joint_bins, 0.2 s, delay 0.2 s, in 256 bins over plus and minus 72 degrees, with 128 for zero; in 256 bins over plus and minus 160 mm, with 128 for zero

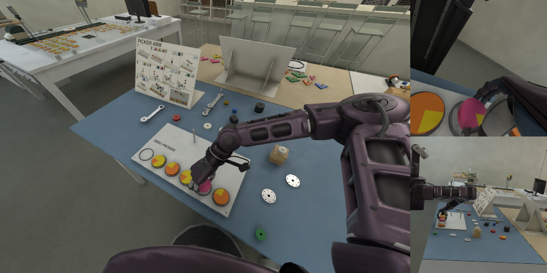R joints 97 21 -115 118 119 -42 -59, 291 51 48, 0 0 -100, -70 71 0, 44, tips 13 10 104, 20 67 105, 5 67 105, -8 36 47, -18 35 43. Torso joints 637. Base. Camera 126 13 513, 62 12 -78, 19 -98 0

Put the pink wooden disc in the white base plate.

126 127 127 127 126 129 127 95 128 128 128 128 128 128 128 128 128 128 128 128 128 128 128 128 128 128 128
